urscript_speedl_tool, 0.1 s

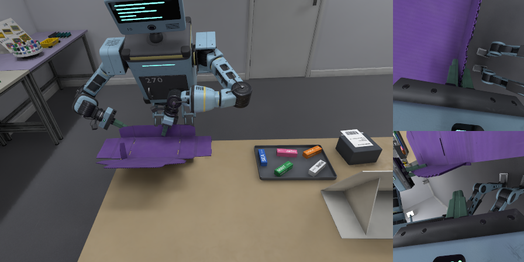R -431 751 1076, 81 59 -3, -59 81 1, 0. L -216 756 1014, -38 93 -1, 3 2 100, 4. Base. Camera 782, -4 60 80, 100 6 0

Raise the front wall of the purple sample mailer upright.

speedl(in_tool([0.022, -0.002, 0.005, 0.00, 0.00, 0.00]), a=5) # right
rq_move(255) # right
speedl(in_tool([0.000, 0.000, 0.000, 0.00, 0.00, 0.00]), a=5) # left
rq_move(241) # left
set_base([0.000, 0.000, 0.00])
